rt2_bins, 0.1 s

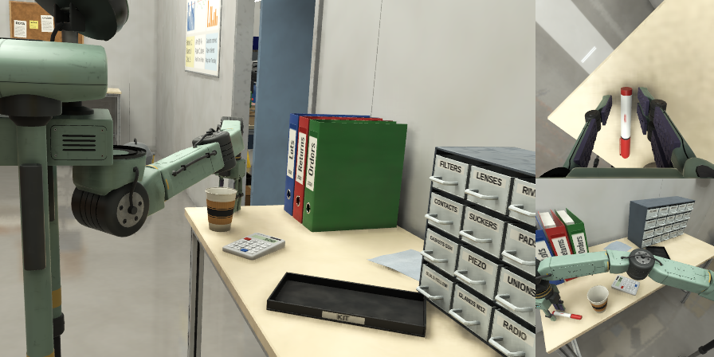R 610 585 873, 0 0 -100, 74 -67 0, 40. Camera 183 -1086 1324, 31 93 -20, 95 -30 6

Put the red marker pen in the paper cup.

0 128 128 127 128 128 128 171
